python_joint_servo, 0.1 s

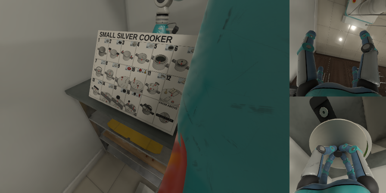R joints 2 98 -15 95 97 -76 -17, 333 -603 160, -1 0 -100, 94 35 0, 16, tips 0 -12 123, 13 0 123, 0 17 123, -16 0 123. L joints 62 82 -70 140 -97 79 -48, 299 298 161, 0 0 -100, -50 -87 0, 126, tips 0 73 123, 73 0 123, 0 -73 123, -73 0 123. Torso joints 509. Base. Head -60 38. Camera 119 -75 296, 39 -68 -62, -87 -50 0
right.servo_j([0.026, 1.707, -0.261, 1.662, 1.691, -1.321, -0.295])
right.gripper.move(0.016)
right.move_thumb(0.000, -0.012, 0.123)
right.move_index(0.013, 0.000, 0.123)
right.move_middle(0.000, 0.017, 0.123)
right.move_ring(-0.016, 0.000, 0.123)
left.servo_j([1.084, 1.428, -1.215, 2.437, -1.689, 1.380, -0.833])
left.gripper.move(0.126)
left.move_thumb(0.000, 0.073, 0.123)
left.move_index(0.073, 0.000, 0.123)
left.move_middle(0.000, -0.073, 0.123)
left.move_ring(-0.073, 0.000, 0.123)
torso.move(0.509)
base.move(0.000, 0.000, 0.000)
head.move(-1.046, 0.662)

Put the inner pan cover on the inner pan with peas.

right.servo_j([0.068, 1.675, -0.280, 1.649, 1.663, -1.345, -0.290])
right.gripper.move(0.001)
right.move_thumb(-0.001, -0.002, 0.117)
right.move_index(-0.004, 0.003, 0.113)
right.move_middle(-0.003, -0.004, 0.111)
right.move_ring(0.005, 0.003, 0.111)
head.move(-1.044, 0.663)
